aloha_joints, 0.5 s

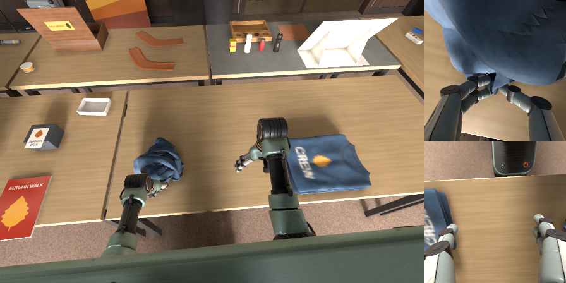R joints 4 -7 101 -7 -105 -91, 436 -204 969, 0 0 -100, 0 100 0, 126, tips 0 -75 146, 12 74 147, -12 74 147. L joints -3 -2 76 0 -59 106, 434 213 796, 24 -4 -97, 27 -96 10, 13, tips 0 14 142, 12 -16 144, -12 -15 142. Torso joints 916. Base. Head -5 58. Camera 119 -5 1663, 54 -5 -84, -9 -100 0
[-0.049, -0.038, 1.325, -0.002, -1.031, 1.851, 0.10, 0.000, 0.014, 0.142, 0.012, -0.016, 0.144, -0.012, -0.015, 0.142, 0.075, -0.116, 1.760, -0.120, -1.834, -1.593, 1.00, 0.000, -0.075, 0.146, 0.012, 0.074, 0.147, -0.012, 0.074, 0.147, 0.916, 0.000, 0.000, 0.000, -0.086, 1.004]

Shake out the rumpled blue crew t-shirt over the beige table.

[-0.049, -0.038, 1.307, 0.009, -1.012, 1.850, 0.00, 0.000, -0.006, 0.133, 0.012, 0.001, 0.138, -0.012, 0.002, 0.139, 0.076, -0.116, 1.758, -0.119, -1.835, -1.593, 1.00, 0.000, -0.075, 0.146, 0.012, 0.074, 0.147, -0.012, 0.074, 0.147, 0.915, 0.000, 0.000, 0.000, -0.086, 1.004]
